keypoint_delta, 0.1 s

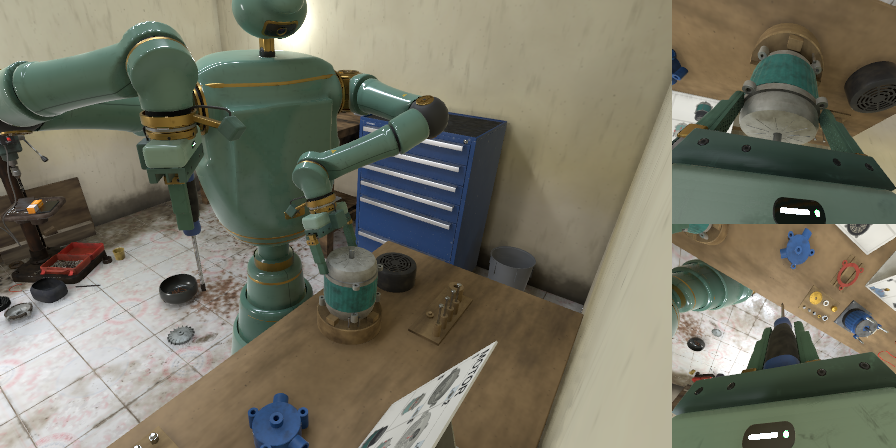R -214 263 518, 1 100 0, 10 0 -100, 29. L 13 501 776, 30 93 -23, 61 0 79, 105. Base. Camera 676, 1 47 88, 100 -1 0

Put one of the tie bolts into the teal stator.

R500500500501499490499499510 L500499500488500484512501516
